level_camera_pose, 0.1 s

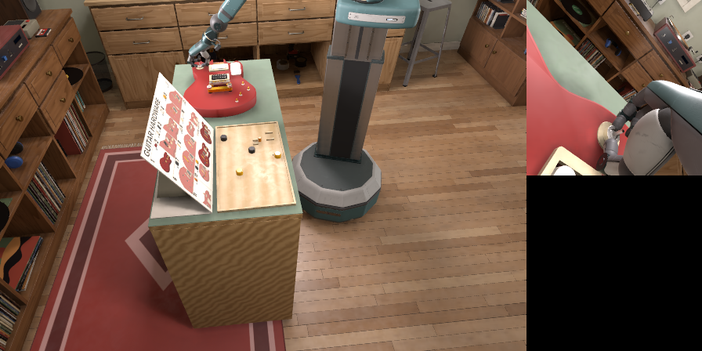R -319 825 1513, 0 99 10, -100 0 -3, 6, tips 16 31 106, 18 62 108, 6 43 68. Base. Camera 1728, -2 72 69, 100 2 0
R420706628500599510400500497006t500500500i500500500m500500500 B500500500

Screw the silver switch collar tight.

R420707628499600496401500517000t502510495i502489494m500500498
